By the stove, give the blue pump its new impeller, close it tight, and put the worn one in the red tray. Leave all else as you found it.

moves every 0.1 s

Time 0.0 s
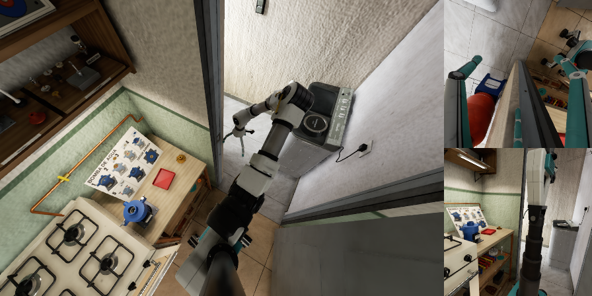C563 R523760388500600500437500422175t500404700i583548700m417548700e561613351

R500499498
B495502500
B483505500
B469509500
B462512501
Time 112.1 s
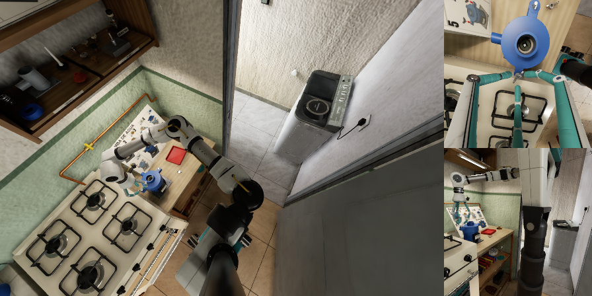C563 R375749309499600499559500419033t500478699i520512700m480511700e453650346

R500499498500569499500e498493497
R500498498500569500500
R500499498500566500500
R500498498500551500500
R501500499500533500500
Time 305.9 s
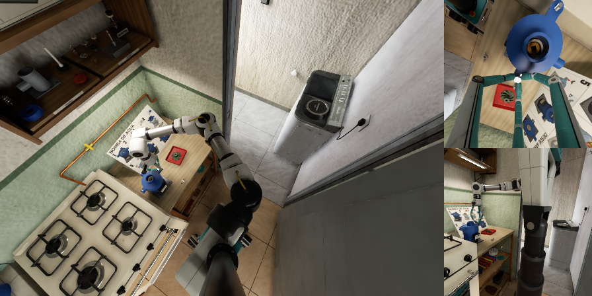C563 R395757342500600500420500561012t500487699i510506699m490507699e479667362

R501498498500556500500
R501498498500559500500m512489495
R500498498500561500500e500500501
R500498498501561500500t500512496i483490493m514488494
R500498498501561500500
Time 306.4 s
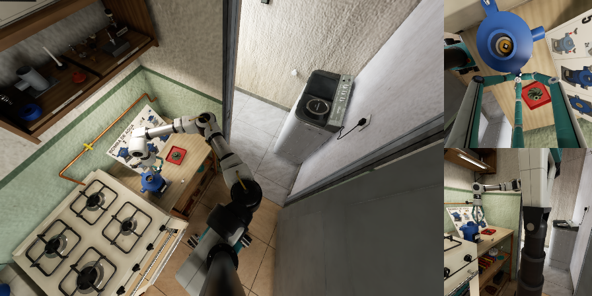C563 R395756341501600500493500600011t500487699i510506699m491507699e479666362

R500498498500561500500t500513496
R499498498500561500500
R499498498500561500500t500514495i481490492m515487492
R499499498500561500500t500516495i479489491m517485492
R499499498500561500500m517485491
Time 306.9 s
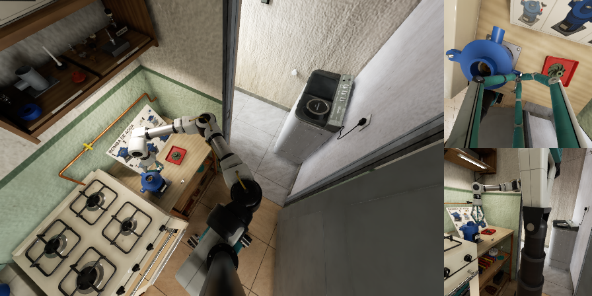C563 R395755341501600499572500569011t500488699i509507699m490507699e479667362

R499499498500561500500i480487490m518485491
R500498498501561500500
R500498498501561500500
R499498498501561500500i480488491
R499499498500561500500
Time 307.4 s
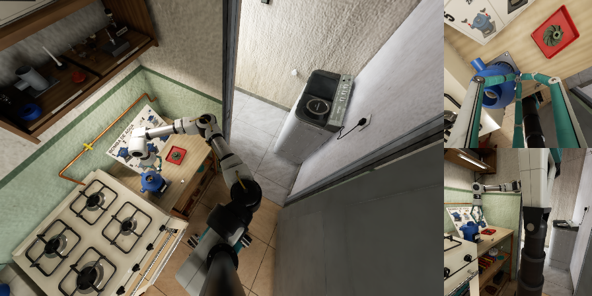C563 R394755341500600500599500490011t500488699i510507699m491507699e480669362

R499499499500561500500
R500499499500561500500
R500499499500550500500
R500499499501532500500
hold
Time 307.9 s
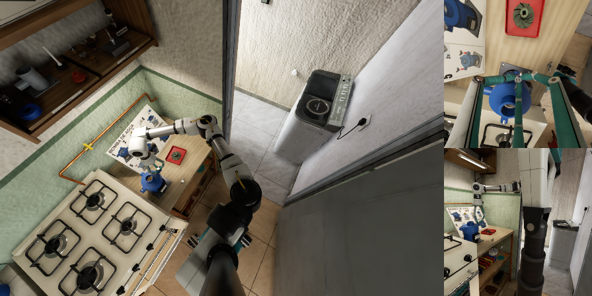C563 R394755341500600499570500428011t500488699i510506699m491507699e480670362

hold
Rt501515494i480489491m516484491
hold
R500499499500501500500
R500499499500508500500
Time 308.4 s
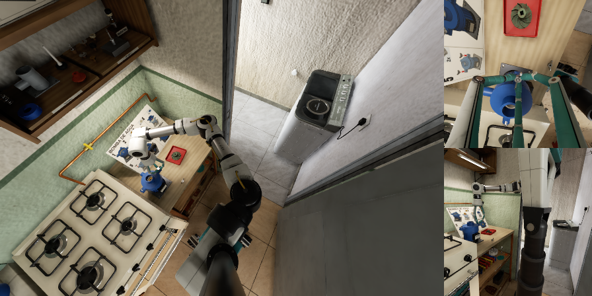C563 R394756341500600500568500426011t500488699i510507699m491507699e480670362

R500499499500516500500
R499499499500522501500
R499498499500525501500e501499500
R499498499500525500500
R500498499500524500500
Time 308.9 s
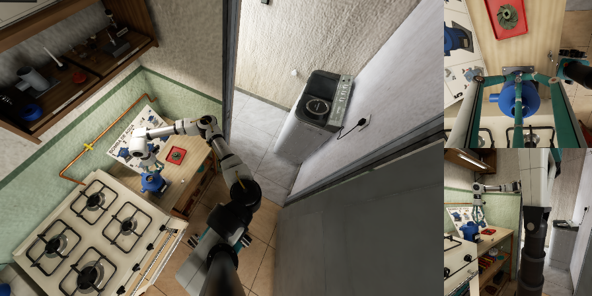C563 R394756342500600500542500409011t500488699i510507699m491507699e480671362

R500498499500517500500
hold
R500498499500504500500
hold
hold
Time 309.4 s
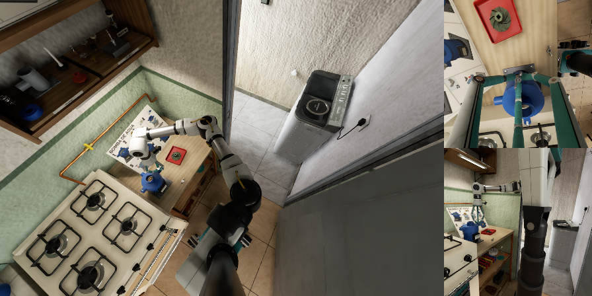C563 R394756342500600499531499405011t500488699i510507699m491507699e481671362

hold
R500498499500508500500
R500498499500516500500
R500498499501522500500
R500498499501525500500
R500498499501525500500
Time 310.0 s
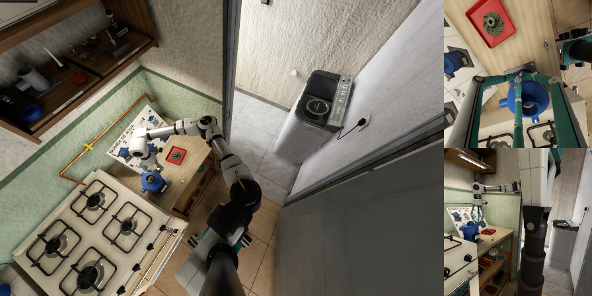C563 R394756342500600500510500401011t500488699i510507699m491507699e480672362

R500498499500524500500
R500498499500517501500
hold
R500498499500504500500
Rt501515494m515484492
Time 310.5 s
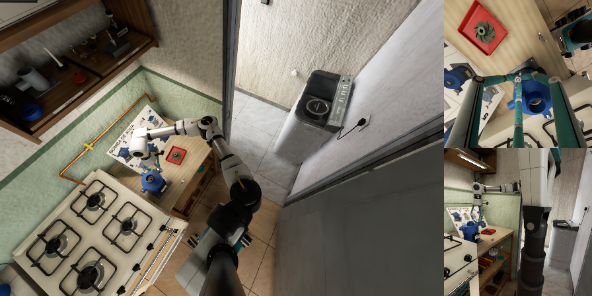C563 R394756342499600500488500401011t500488699i511506699m492507699e481672362

Rt501515494
Rt501515494
R501498499501503500500t501515495i479490491
R501498499501510500500t501515495m514483492
R501498499501516500500t502515495
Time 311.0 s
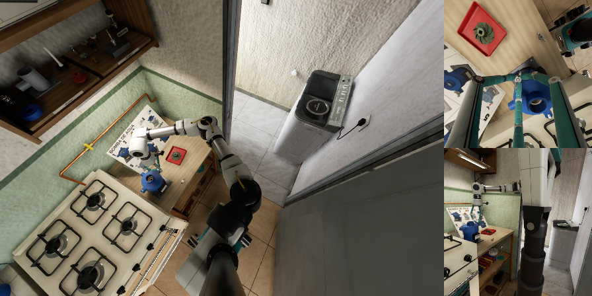C563 R395756342500600500484500401011t500488699i510506699m492507699e481672362

R500498499500519500500t502515495
R500498499500520500500t502516494
R501499499500520500500t502516494
R501499499500517501500t502516494i479491491
Rt502516494m513482492
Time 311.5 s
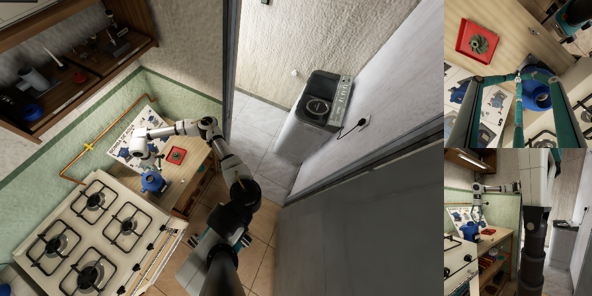C563 R395757342500600500459500409011t500488699i510505699m492508699e481673362

R500498499500505500500t502516495i478492491m513481492
Rt502515495m513480492
Rt502515494
Rt502516494m513479491
R500498499500501501500t502518493i475491489m516477489
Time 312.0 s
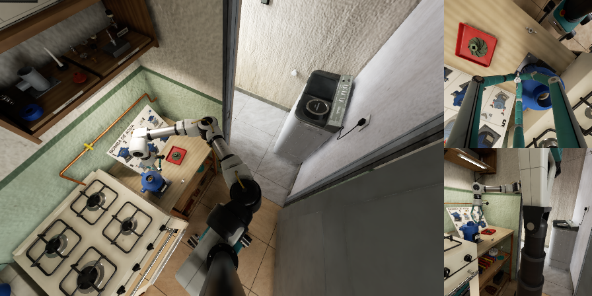C563 R395756342500600500455500411010t500488698i510505699m492508699e481673362

R499498499500506501500t502520493i473490488m519475488
R499498499501512500500t502521492i472490487m519475487
R499498499501516500500t502521492m519474487
R499498499500517500500t502521492
R499498500500512500500t502521492i472491488m518473487
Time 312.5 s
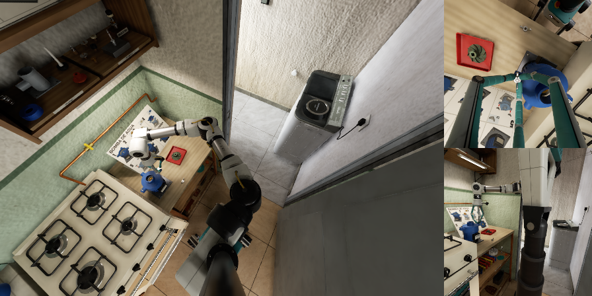C563 R395757342500600500440500420009t500488698i509504698m492507698e481674362

R499498500t502521492
Rt502519492i476490489
Rt502519492m520477487
Rt502519492
Rt502519492i477489489
Rt502519492
Rt502519492
R499498500500507501500t502519493
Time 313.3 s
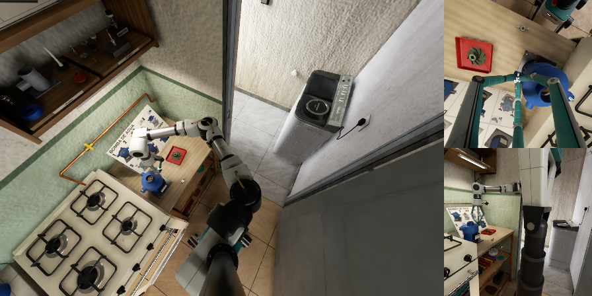C563 R395757342500600500437500422006t500489698i506505698m491505698e481674362

R499498501500518501500t502519493
R499498501501529500500t502519493
R499498500501535500500t502520492e500499500
R499498500501531500500t502520492i477489489
R500498500500520500500t502519493
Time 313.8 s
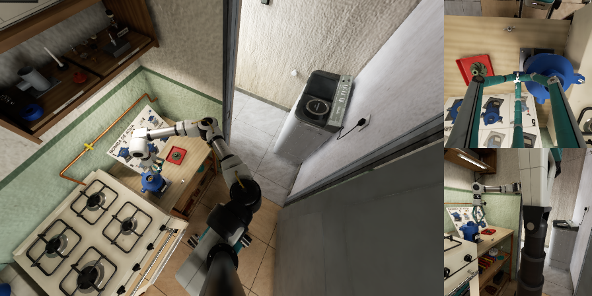C563 R395757342500600500412500452006t500489698i506504698m492505698e481674362

Rt502520493i477490490m519476487
Rt502520493
Rt502520493
Rt502520492
Rt502520492
Rt502520492
Rt501515495i483493493m515481491
Rt500505499i494497498m505493498
Rt500499500i501500500m499500500
Rt500499500i501501500m499500500
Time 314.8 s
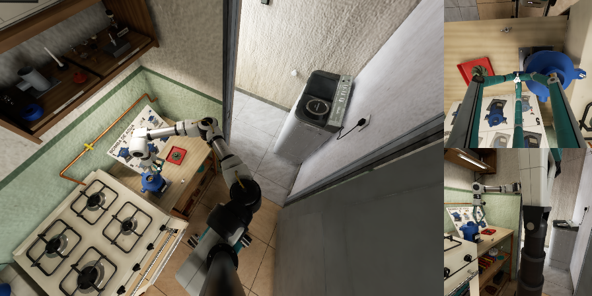C563 R395756342500600500410500456010t500487699i509505699m492507699e481674362

Rt500498500m498500500
Rt500498500i501501500m497500500
Rt500494500i505504500m492502500
Rt500492500i510507500m487504500
R500499499t500494501i509505501m486504501
Rm488502501
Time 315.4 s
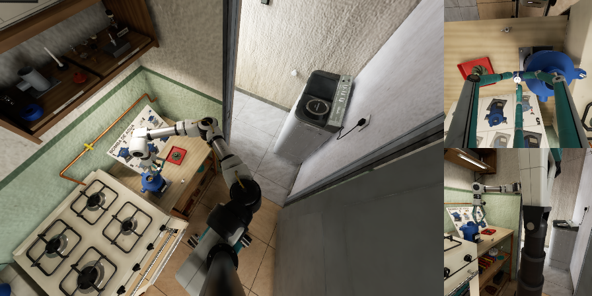C563 R395756342500600500410500456031t500478699i518511699m482513699e481674362

R500498499t500499501m492499501
R500492498501498500500m500499500
R500486498501496500500m504499500
R500481498500495500500m505499500
R501481498500491500500
